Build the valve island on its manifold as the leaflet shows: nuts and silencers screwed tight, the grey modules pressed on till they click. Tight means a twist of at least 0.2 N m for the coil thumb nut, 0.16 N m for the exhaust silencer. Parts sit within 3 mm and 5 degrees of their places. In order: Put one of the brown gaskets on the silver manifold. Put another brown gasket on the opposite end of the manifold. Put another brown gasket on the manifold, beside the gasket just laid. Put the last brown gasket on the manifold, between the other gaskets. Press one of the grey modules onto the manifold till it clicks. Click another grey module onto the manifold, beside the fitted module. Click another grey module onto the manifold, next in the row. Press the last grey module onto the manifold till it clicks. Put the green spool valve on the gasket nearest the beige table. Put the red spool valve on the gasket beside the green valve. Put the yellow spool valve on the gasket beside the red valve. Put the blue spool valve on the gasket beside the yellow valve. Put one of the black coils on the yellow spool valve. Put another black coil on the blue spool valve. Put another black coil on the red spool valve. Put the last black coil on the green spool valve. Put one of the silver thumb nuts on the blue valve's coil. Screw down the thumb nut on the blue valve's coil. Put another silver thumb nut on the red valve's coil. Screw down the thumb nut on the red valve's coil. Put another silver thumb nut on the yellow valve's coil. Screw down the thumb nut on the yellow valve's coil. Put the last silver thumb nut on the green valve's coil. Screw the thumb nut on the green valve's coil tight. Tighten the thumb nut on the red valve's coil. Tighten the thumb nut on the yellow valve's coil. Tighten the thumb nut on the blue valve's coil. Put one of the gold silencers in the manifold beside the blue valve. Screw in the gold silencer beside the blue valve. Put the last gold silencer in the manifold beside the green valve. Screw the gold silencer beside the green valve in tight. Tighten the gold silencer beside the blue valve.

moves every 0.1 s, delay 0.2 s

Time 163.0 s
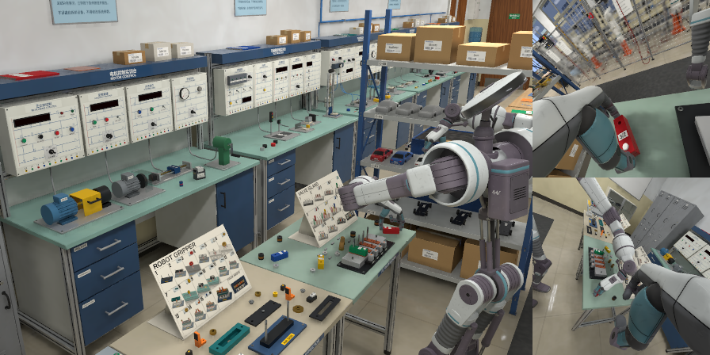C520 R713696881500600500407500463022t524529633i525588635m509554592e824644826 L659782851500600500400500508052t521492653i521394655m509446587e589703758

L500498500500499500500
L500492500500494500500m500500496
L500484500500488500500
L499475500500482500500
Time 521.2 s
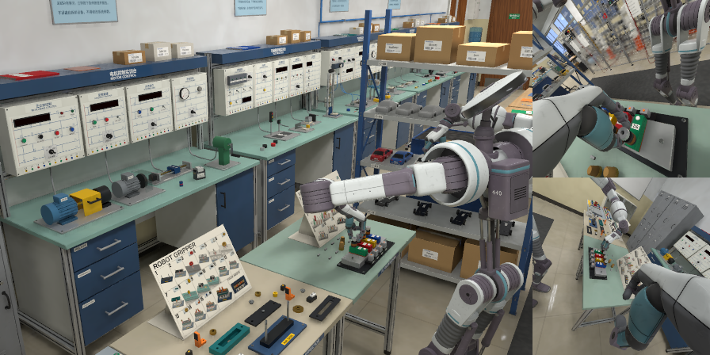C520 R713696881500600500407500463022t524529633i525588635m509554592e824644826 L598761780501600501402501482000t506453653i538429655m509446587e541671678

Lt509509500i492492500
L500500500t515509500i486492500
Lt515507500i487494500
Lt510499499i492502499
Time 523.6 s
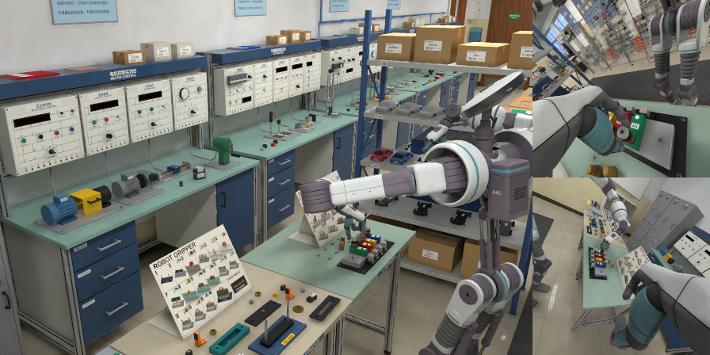C520 R713696881500600500407500463022t524529633i525588635m509554592e824644826 L597762780501600501402501482009t510463654i534422655m509446587e541672678

Lt503486497i499514497
Lt502484497i501516497
Lt499485497i503516496
Lt498485497
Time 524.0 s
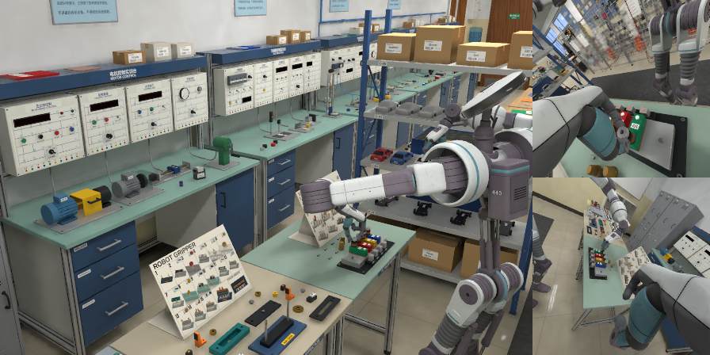C520 R713696881500600500407500463022t524529633i525588635m509554592e824644826 L597762780501600501402501482009t521463653i524422654m509446587e541672678

Lt497484496i504516495
Lt497483496i504516495
Lt498482496i505517495
Lt499481497i504518495
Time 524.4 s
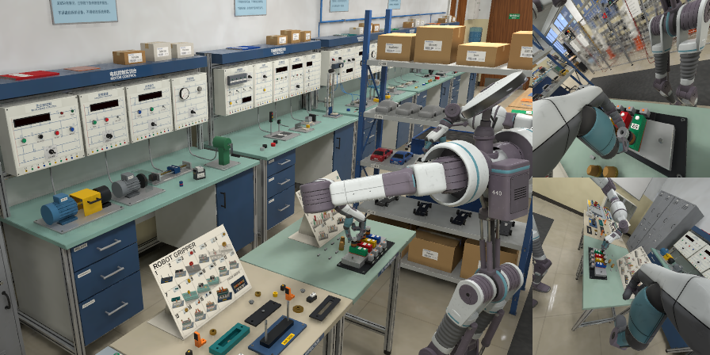C520 R713696881500600500407500463022t524529633i525588635m509554592e824644826 L598762780501600501402501482008t518463653i526423655m509446587e541671678

Lt500481497i502518495
Lt502482498i499518495
Lt505483498i498517495
Lt497500500i503502499
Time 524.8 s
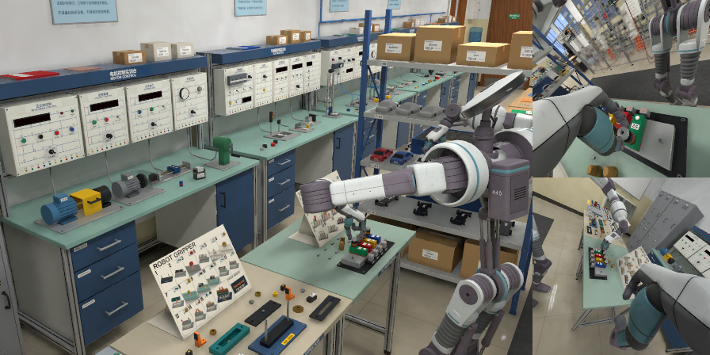C520 R713696881500600500407500463022t524529633i525588635m509554592e824644826 L598762780501600501402501482001t509457653i535427655m509446587e541672678

Lt496503500i505499499
Lt498505500i503498499
Lt503507500i497495500
Lt510509500i490492500
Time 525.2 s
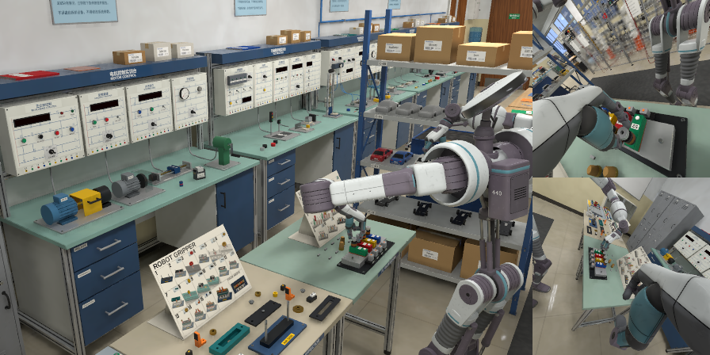C520 R713696881500600500407500463022t524529633i525588635m509554592e824644826 L597762780501600501402501482000t504456653i541428655m509446587e541672678

Lt515509500i485492500
Lt513505500i487496500
Lt508498499i493503499
Lt504488498i498512498
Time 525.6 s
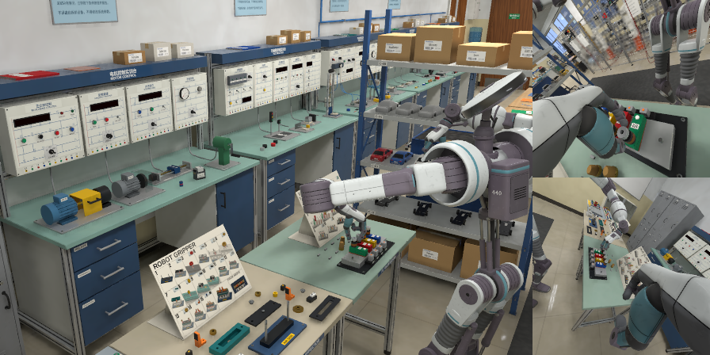C520 R713696881500600500407500463022t524529633i525588635m509554592e824644826 L597762780501600501402501482011t514464653i531420655m509446587e541672678

Lt503483497i501516497
Lt499485497i502516497
Lt498485496i503516495
Lt498484496i504516495
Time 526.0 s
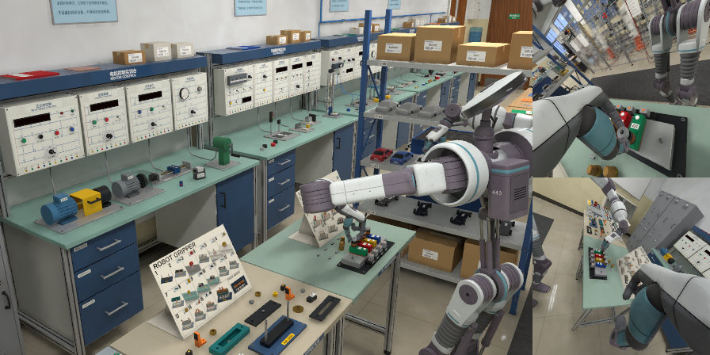C520 R713696881500600500407500463022t524529633i525588635m509554592e824644826 L597762780501600501402501482008t521463653i523423655m509446587e541672678

Lt498483496i505516495
Lt498482496i505516495
Lt498481497i504517495
Lt500481497i503518495
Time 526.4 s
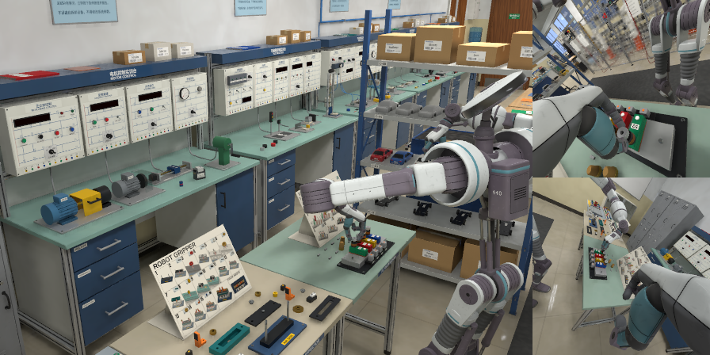C520 R713696881500600500407500463022t524529633i525588635m509554592e824644826 L598762780501600501402501482007t517462653i527423655m509446587e541672678

Lt502481497i502518495
Li499518495
Lt498499500i503503499
Lt496503501i504500500
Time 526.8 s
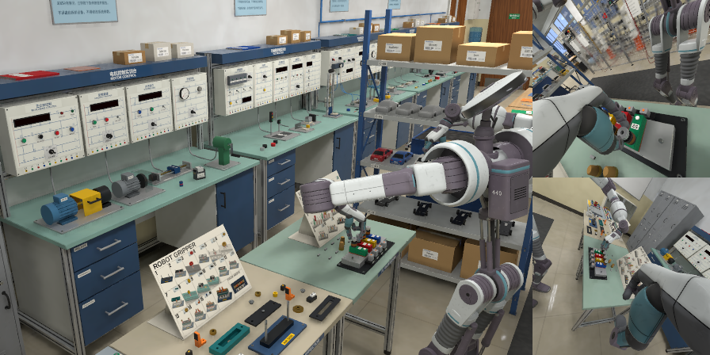C520 R713696881500600500407500463022t524529633i525588635m509554592e824644826 L598762780501600501402501482000t508455653i537428655m509446587e541672678

Lt496504501i504499500
Lt500505500i499496499
Lt507508500i492493500
Lt514509500i487491500
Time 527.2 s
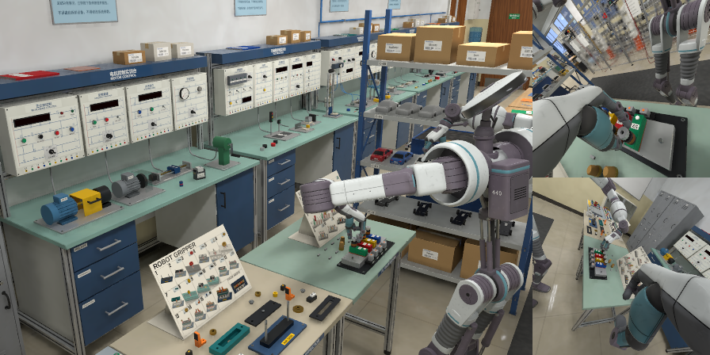C520 R713696881500600500407500463022t524529633i525588635m509554592e824644826 L597762780501600501402501482000t504457653i541428655m509446587e541672678

Lt515508500i486494500
Lt511501499i491500499
Lt506492498i497509498
Lt503484497i500515497
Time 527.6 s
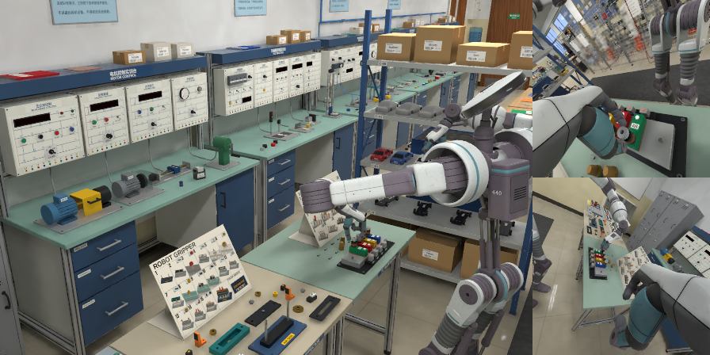C520 R713696881500600500407500463022t524529633i525588635m509554592e824644826 L597762780501600501402501482013t516466654i528419655m509446587e541672678

Lt499484496i502516496
Lt498485497i502516496
Lt498484496i503516495
Lt498484496i504516495
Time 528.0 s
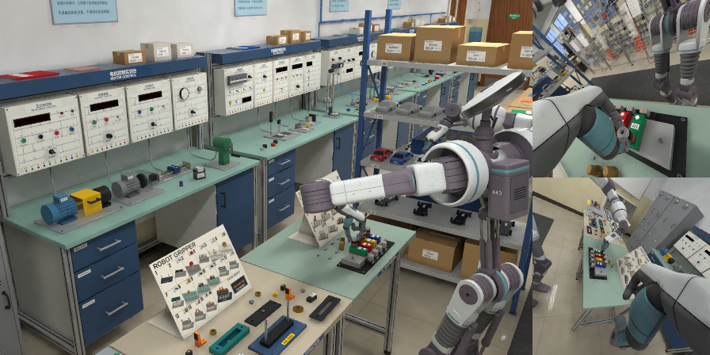C520 R713696881500600500407500463022t524529633i525588635m509554592e824644826 L597762780501600501402501482008t521463653i524423655m509446587e541672678

Lt498483496i505516495
Lt498482496i505517495
Lt499481497i504518495
Lt500481497i501518495
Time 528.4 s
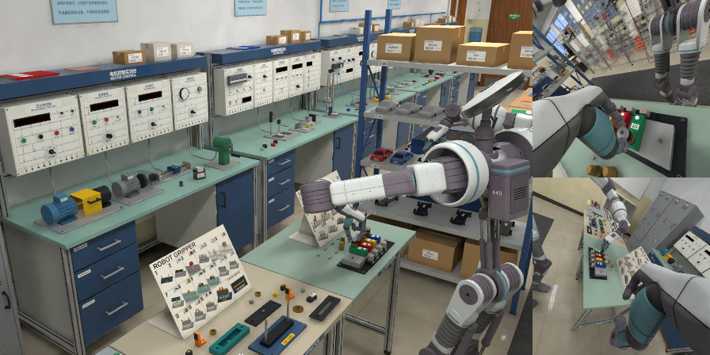C520 R713696881500600500407500463022t524529633i525588635m509554592e824644826 L597762780501600501402501482006t515461653i529424655m509446587e541672678

Lt502481498i499518495
Lt497497500i503504499
Lt497501500i504502499
Lt496503500i504499499
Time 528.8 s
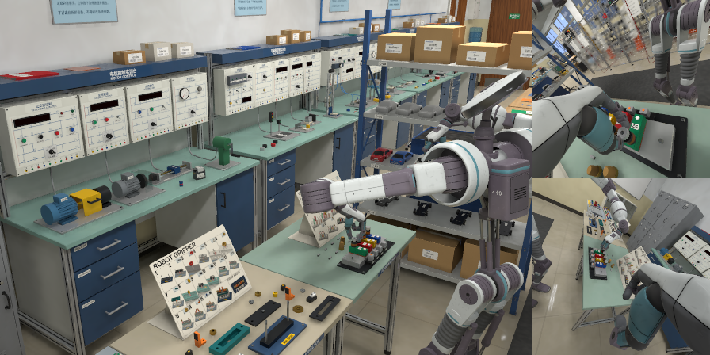C520 R713696881500600500407500463022t524529633i525588635m509554592e824644826 L598762780501600501402501482000t508455653i536428655m509446587e541672678

Lt498504500i501498500
L500501500t504507500i495494500
Lt512509500i489492500
Lt515508500i485492500
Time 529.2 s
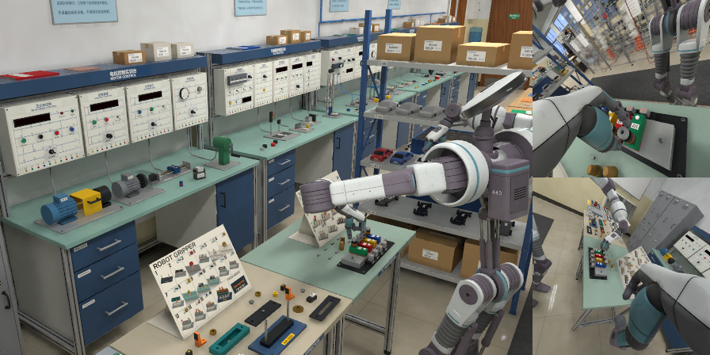C520 R713696881500600500407500463022t524529633i525588635m509554592e824644826 L597762780501600501402501482000t503457653i541428654m509446587e541672678

Lt513504500i489497500
Lt507496499i494505499
Lt504487498i499514498
Lt502483497i501516497
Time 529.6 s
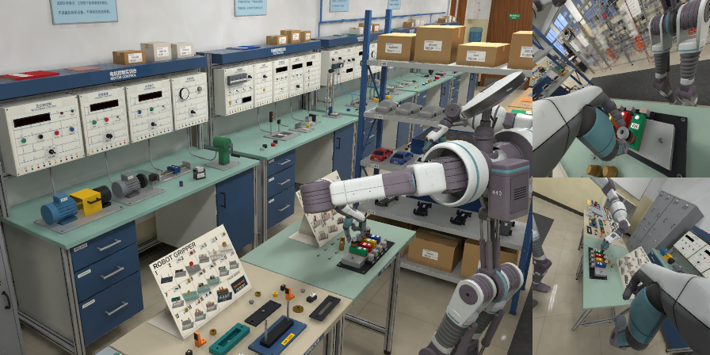C520 R713696881500600500407500463022t524529633i525588635m509554592e824644826 L597762780501600501402501482013t519466653i526419655m509446587e541672678

Lt498484497i502516496
Li503515495
Lt498484496i504516495
Lt498483496i505516495
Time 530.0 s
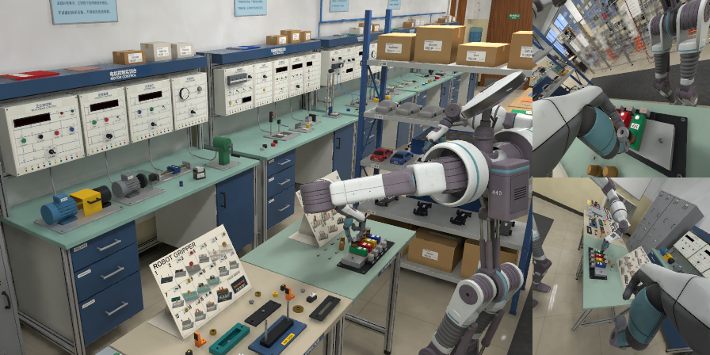C520 R713696881500600500407500463022t524529633i525588635m509554592e824644826 L597762780501600501402501482008t520463654i524423655m509446587e541672678

Lt498482496i505517495
Lt499481497i504517495
Lt500481497i502518495
Lt502481497i500518495
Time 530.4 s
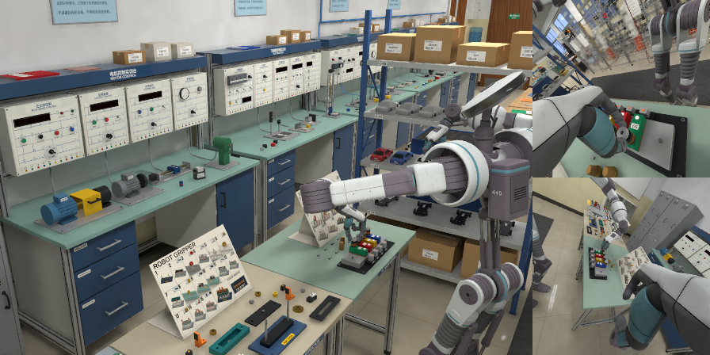C520 R713696881500600500407500463022t524529633i525588635m509554592e824644826 L598762780501600501402501482006t515461653i530424655m509446587e541672678

hold
Lt497499500i503502499
Lt496502500i504499499
Lt496503500
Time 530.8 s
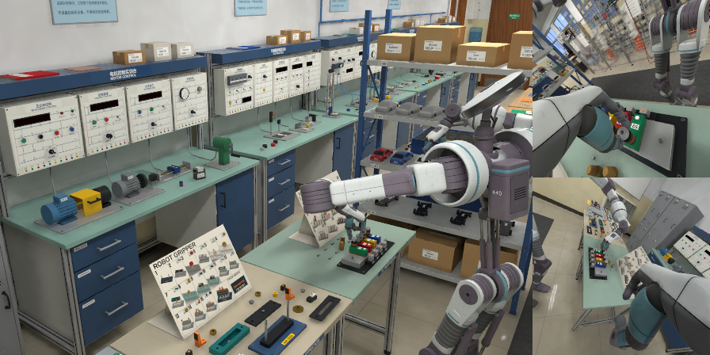C520 R713696881500600500407500463022t524529633i525588635m509554592e824644826 L598762780501600501402501482000t507455653i538429655m509446587e541672678

Lt501506500i498495500
Lt508509500i491492500
Lt515510500i486492500
Lt515507500i487494500
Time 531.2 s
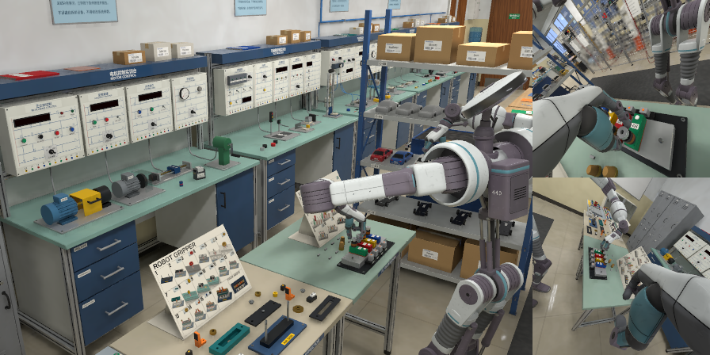C520 R713696881500600500407500463022t524529633i525588635m509554592e824644826 L597762780501600501402501482001t504458653i541427654m509446587e541672678

Lt510499500i492502500
Lt505490498i497510498
Lt502483497i500517497
Lt499484496i502516496
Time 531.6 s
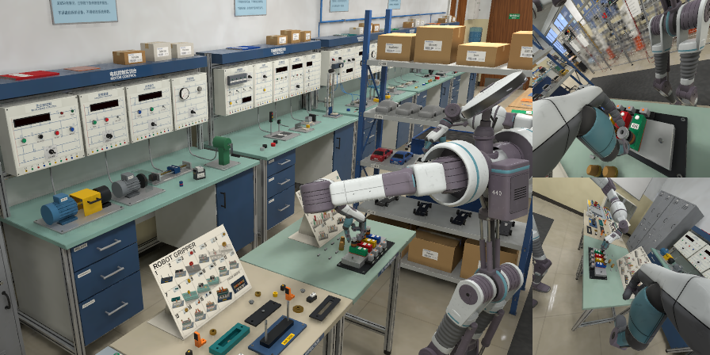C520 R713696881500600500407500463022t524529633i525588635m509554592e824644826 L597762780501600501402501482012t521465653i525421655m509446587e541672678

Lt498485497
Lt498484496i504516495
Lt498483496i505516495
Lt498482496i505516495
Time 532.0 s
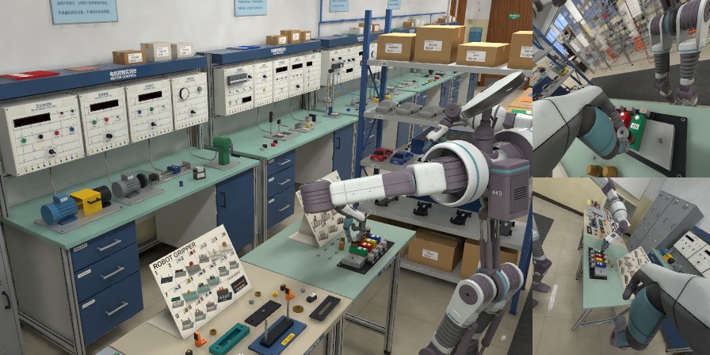C520 R713695881500600500407500463022t524529633i525588635m509554592e824644826 L598762780501600501402501482008t520463653i524423655m509446587e541672678

Lt498481497i504517495
Lt499481497i502518495
Lt501481497i501518495
Lt503482497i499518495
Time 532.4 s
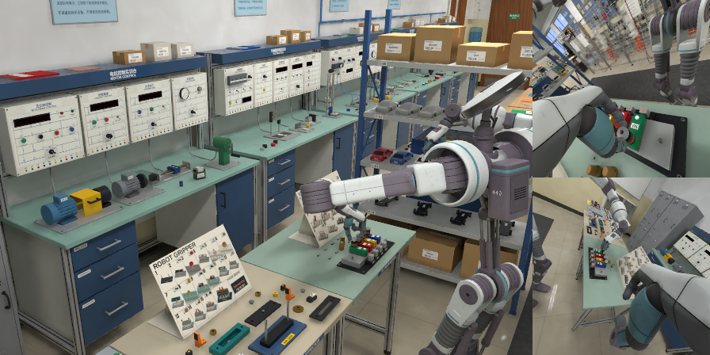C520 R713696881500600500407500463022t524529633i525588635m509554592e824644826 L597762780501600501402501482005t513460653i532425655m509446587e541672678

Lt497497500i503503500
Lt496501500i503500499
Lt496502500i504499499
Lt499504500i500497499
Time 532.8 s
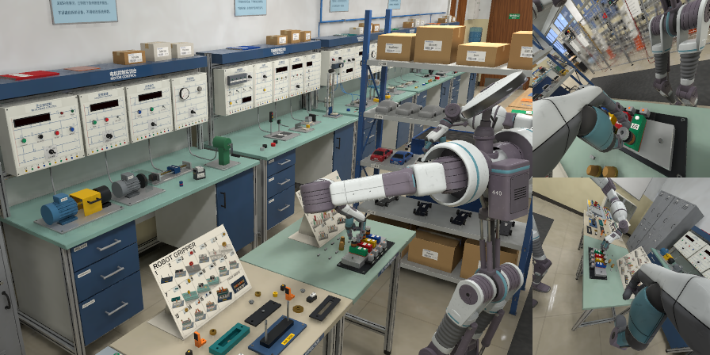C520 R713696881500600500407500463022t524529633i525588635m509554592e824644826 L598762780501600501402501482000t507455653i539429656m509446587e541672678

Lt505508500i494493500
Lt513510500i488491500
Lt516508500i486493500
Lt512502500i490499500
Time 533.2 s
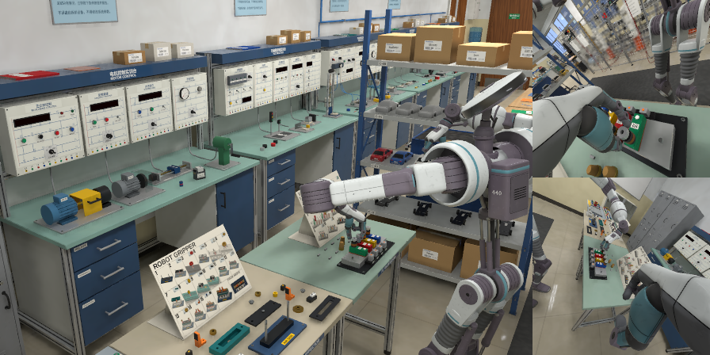C520 R713696881500600500407500463022t524529633i525588635m509554592e824644826 L597762780501600501402501482006t507461653i537423655m509446587e541672678

Lt506493499i495507499
Lt503485497i499515497
Lt502483496i501516496
Lt498484496i502516496
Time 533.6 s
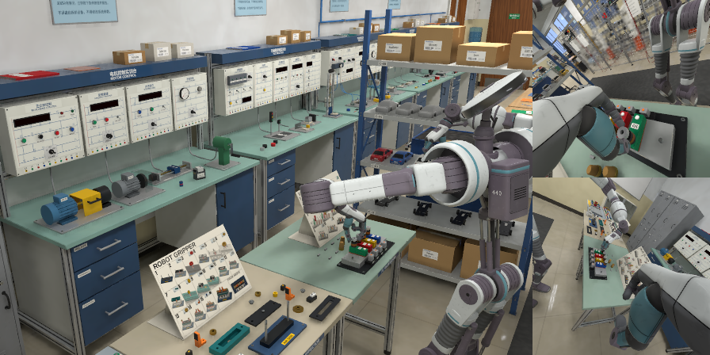C520 R713696881500600500407500463022t524529633i525588635m509554592e824644826 L597762780501600501402501482011t521465653i525421655m509446587e541672678

Li504515496
Lt498483496i505516495
Lt498482496i505516495
Lt499482496i504517495
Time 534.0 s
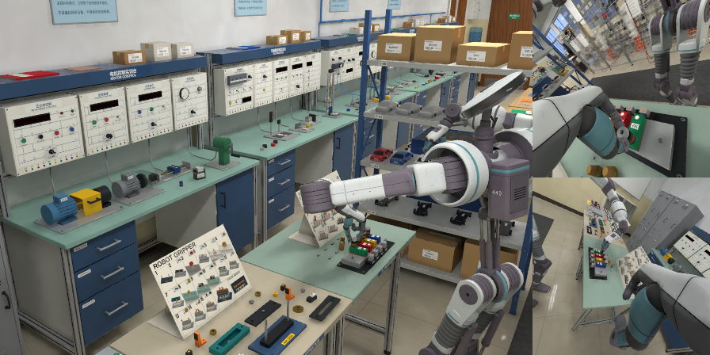C520 R713696881500600500407500463022t524529633i525588635m509554592e824644826 L598762780501600501402501482008t519463653i525423655m509446587e541672678

Lt500481497i503517495
Lt501481497i501518495
Lt502481497
Lt504482497i498517495
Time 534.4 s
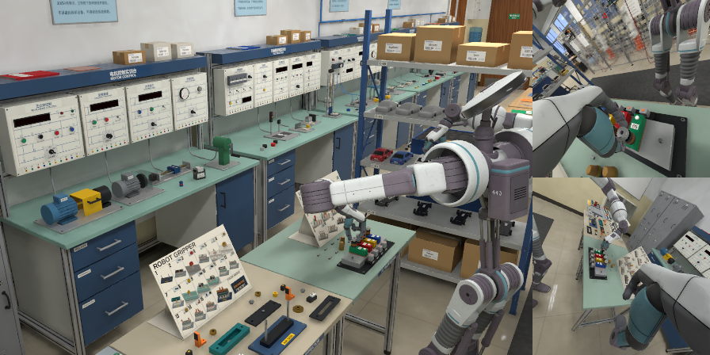C520 R713696881500600500407500463022t524529633i525588635m509554592e824644826 L598762780501600501402501482003t512460653i533426655m509446587e541672678

Lt496499500i503502500
Lt495502500i505499500
Lt497503500i503497499
Lt502507500i497494499
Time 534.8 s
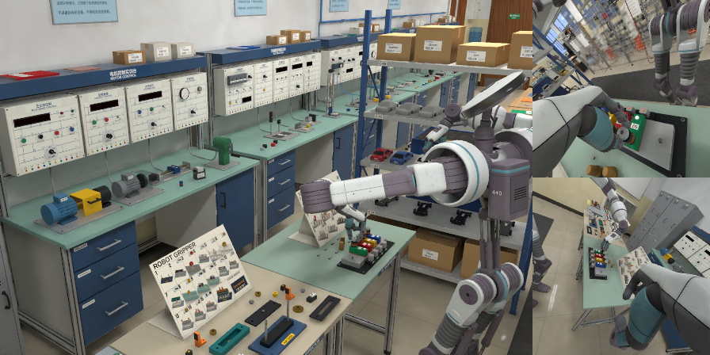C520 R713695881500600500407500463022t524529633i525588635m509554592e824644826 L598762780501600501402501482000t507455653i539429655m509446587e541672678

Lt510509500i490492500
Lt515509500i485492500
Lt514505500i488496500
Lt508497499i493504499
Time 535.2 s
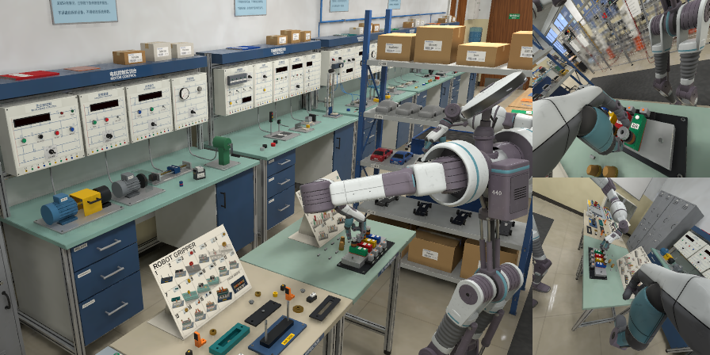C520 R713696881500600500407500463022t524529633i525588635m509554592e824644826 L597762780501600501402501482007t508462653i536423655m509446587e541672678

Lt504488498i498512498
Lt503483497i501516497
Lt499484496i502516496
Li503515496
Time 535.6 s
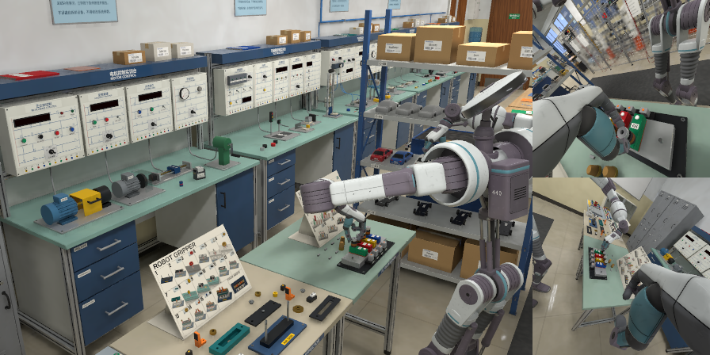C520 R713696881500600500407500463022t524529633i525588635m509554592e824644826 L597762780501600501402501482010t521464653i524422654m509446587e541672678

Lt498484496i504516495
Lt498483496i505516495
Lt498482496i505517495
Lt499481497i504517495
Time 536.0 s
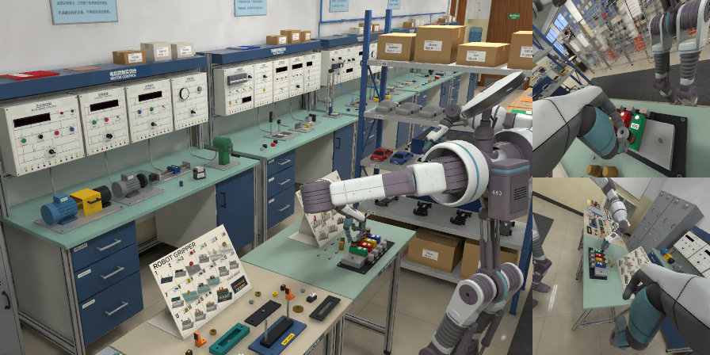C520 R713696881500600500407500463022t524529633i525588635m509554592e824644826 L597762780501600501402501482008t518463653i525423655m509446587e541672678

Lt501481497i502517495
Lt502481497i500517495
Lt504482497i498517495
Lt497498500i503503500
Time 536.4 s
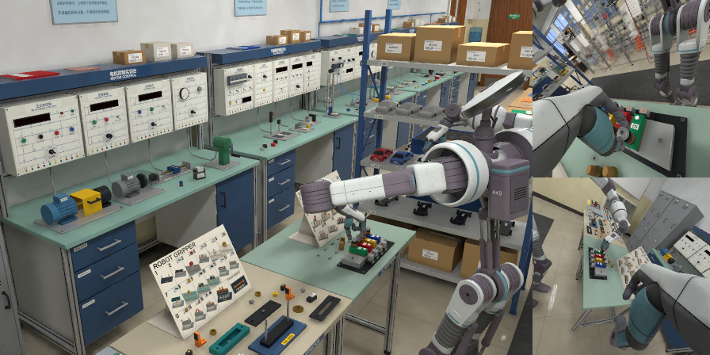C520 R713695881500600500407500463022t524529633i525588635m509554592e824644826 L597762780501600501402501482001t510458653i535427655m509446587e541672678

Lt495501500i504500500
Lt495502500i504499499
Lt500505500i500496499
Lt507508500i493492500
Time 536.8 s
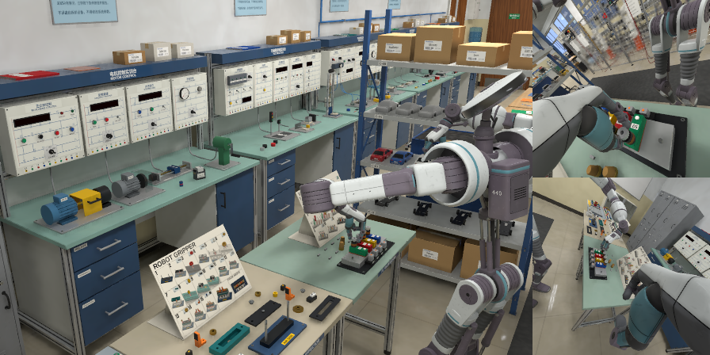C520 R713696881500600500407500463022t524529633i525588635m509554592e824644826 L598762780501600501402501482000t505456653i539429655m509446587e541672678

Lt514509500i487491500
Lt515507500i485494500
Lt511501499i491500499
Lt506492498i497509498
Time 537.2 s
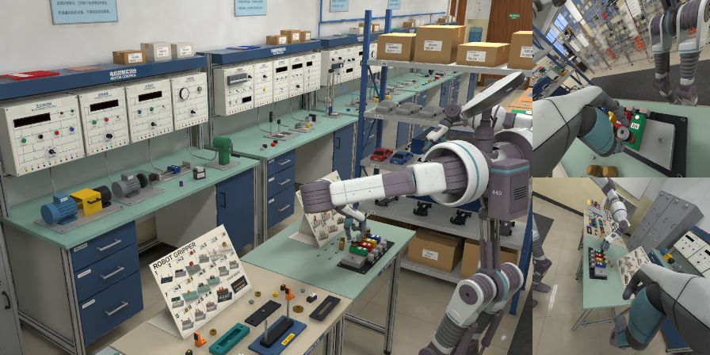C520 R713696881500600500407500463022t524529633i525588635m509554592e824644826 L597762780501600501402501482011t514465653i531420655m509446587e541672678

Lt503485497i500516497
Lt499484497i502516497
hold
Lt498484496i503515495
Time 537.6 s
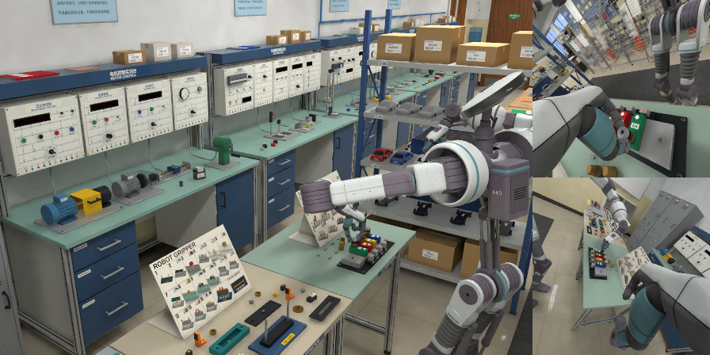C520 R713696881500600500407500463022t524529633i525588635m509554592e824644826 L597762780501600501402501482009t521463653i524423654m509446587e541672678

Lt499483496i504516495
Lt499482496i505516495
Lt499481496i505517495
Lt500481497i503517495
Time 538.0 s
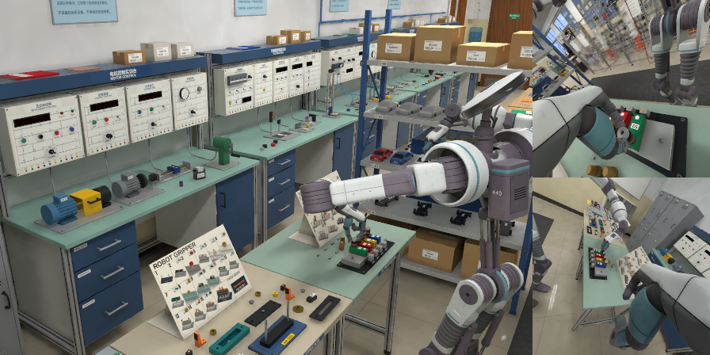C520 R713696881500600500407500463022t524529633i525588635m509554592e824644826 L598762780501600501402501482007t516462653i527424655m509446587e541672678

Lt502481497i501518495
hold
Lt497497500i502503500
Lt496500501i503501500
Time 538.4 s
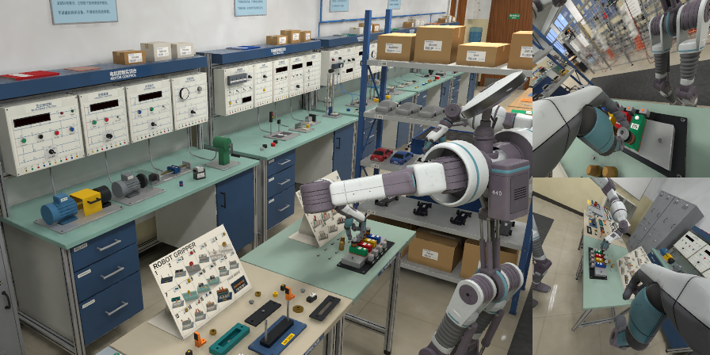C520 R713695881500600500407500463022t524529633i525588635m509554592e824644826 L597762780501600501402501482000t509457653i537428655m509446587e541672678

Lt495502500i504499499
Lt498503500i502498500
Lt504507500i496493500
Lt512509500i489491500
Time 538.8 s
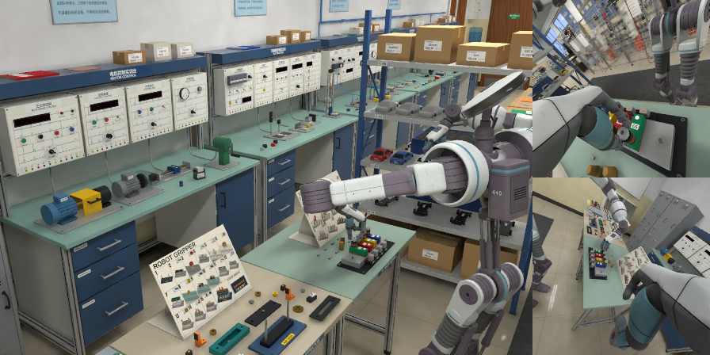C520 R713696881500600500407500463022t524529633i525588635m509554592e824644826 L598762780501600501402501482000t504457654i540429655m509446587e541672678

Lt516508500i485492500
Lt512504499i488497499
Lt507495499i494506499
Lt503487497i499514497
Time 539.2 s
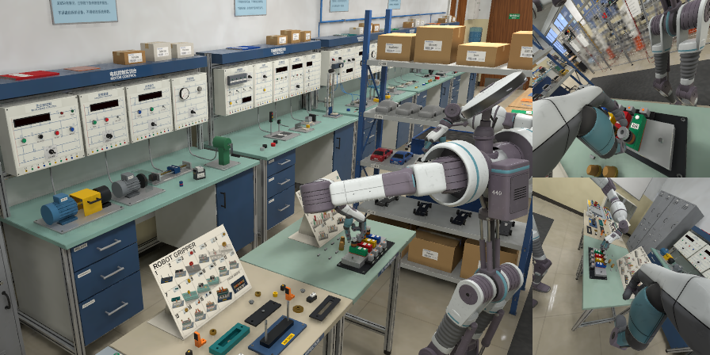C520 R713695881500600500407500463022t524529633i525588635m509554592e824644826 L597762780501600501402501482012t515465654i530420655m509446587e541672678

Lt502483497i501516497
Lt499484496i502516496
Li504515496
L500501500t498484496i504516495
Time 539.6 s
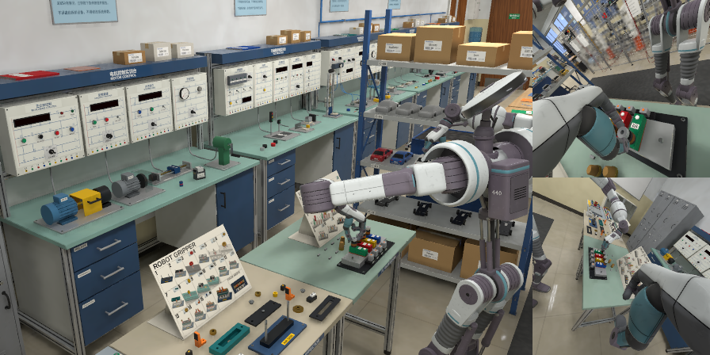C520 R713696881500600500407500463022t524529633i525588635m509554592e824644826 L597762780501600501402501482008t521463653i524423655m509446587e541672678

Lt499483496i505516495
Lt499482497i504517495
Lt500482497i504517495
Lt501482497i502518495
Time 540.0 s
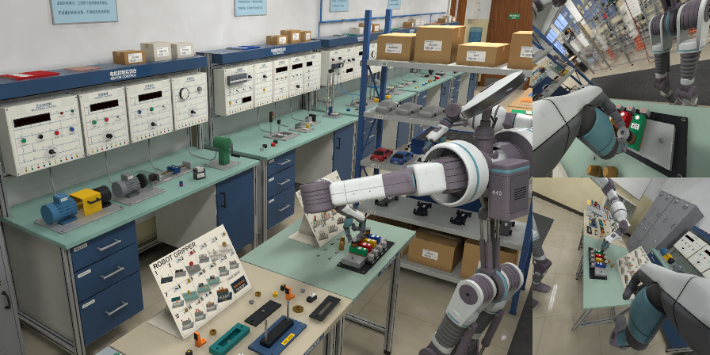C520 R713696881500600500407500463022t524529633i525588635m509554592e824644826 L598762780501600501402501482006t514461653i529424655m509446587e541672678

Lt504482498i501518495
Lt505484498
Lt498500501i503502500
Lt496504501i504499500
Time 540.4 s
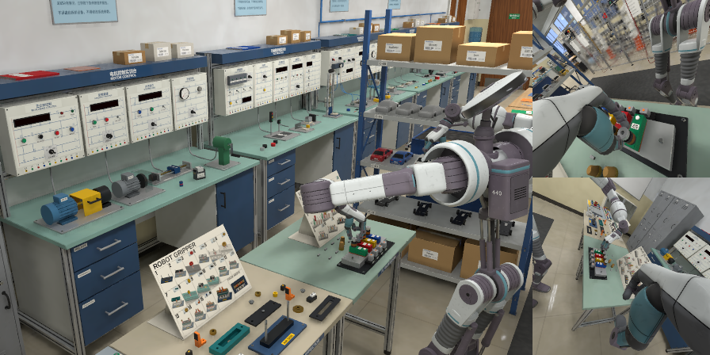C520 R714696881500600500407500463022t524529633i525588635m509554592e824644826 L598762780501600501402501482000t507454653i537429655m509446587e541672678

Lt497505500i503498499
Lt502506500i499495499
Lt509509500i492492500
Lt515509500i486491500
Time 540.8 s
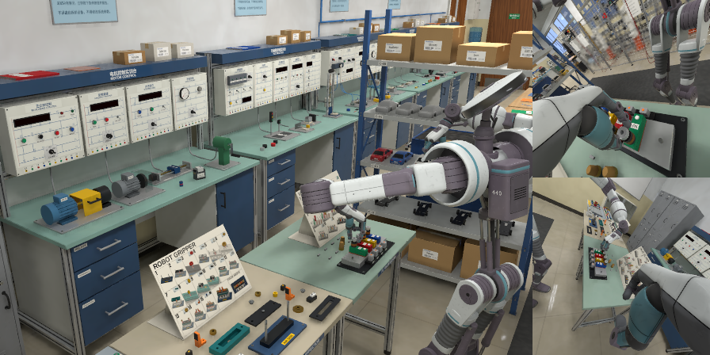C520 R713696881500600500407500463022t524529633i525588635m509554592e824644826 L597762780501600501402501482000t503457653i541428655m509446587e541672678

Lt514507500i486494500
Lt509499499i491502499
Lt505490498i498511498
Lt503484497i501517497
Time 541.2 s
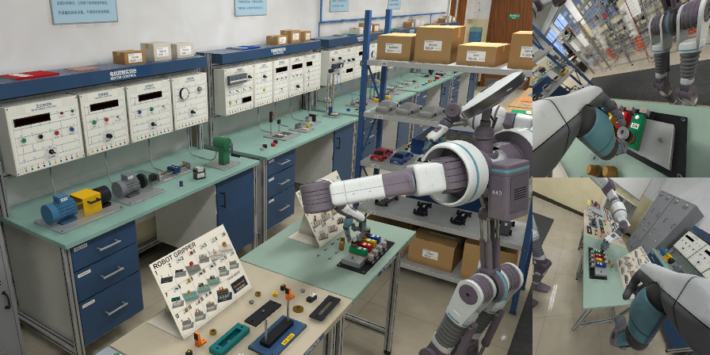C520 R713696881500600500407500463022t524529633i525588635m509554592e824644826 L597762780501600501402501482013t518466653i527419655m509446587e541672678

Lt499484496i502516496
hold
Lt498484496i504516495
Lt498483496i505516495
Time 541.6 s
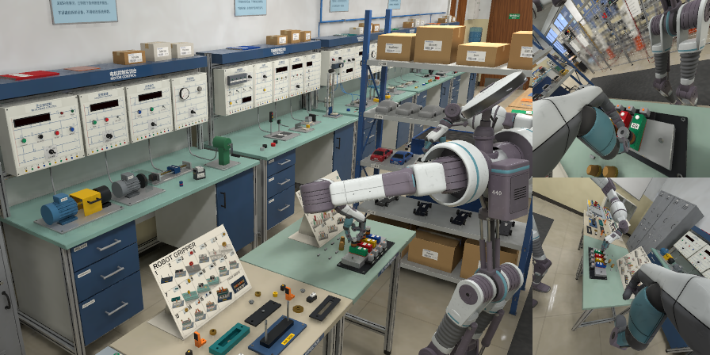C520 R713696881500600500407500463022t524529633i525588635m509554592e824644826 L597762780501600501402501482008t521463653i524423655m509446587e541672678

Li505516495
Lt500482497i504517495
Lt501482497i503518495
Lt502482498i501518495
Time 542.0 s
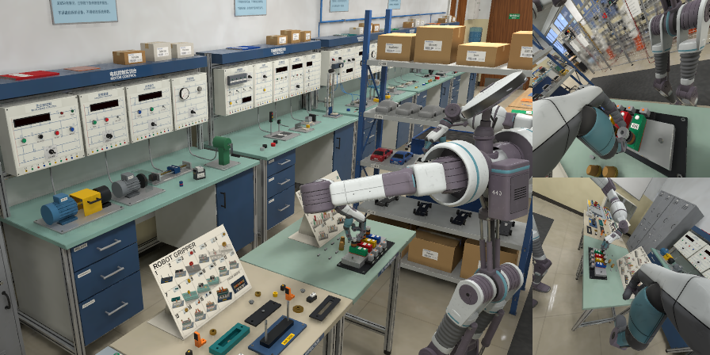C520 R713696881500600500407500463022t524529633i525588635m509554592e824644826 L598762780501600501402501482006t514461653i529424655m509446587e541672678

Lt504483498i499518495
Lt497498501i502503500
Lt496501501i503500500
Lt496503500i504499499
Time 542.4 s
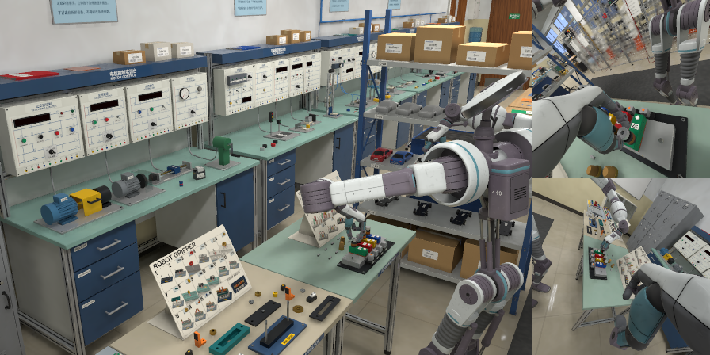C520 R713696881500600500407500463022t524529633i525588635m509554592e824644826 L598762780501600501402501482000t507455653i537429655m509446587e541672678

Lt500504499i501497499
Lt506508500i494493500
Lt513510500i488491500
Lt515508500i485493500
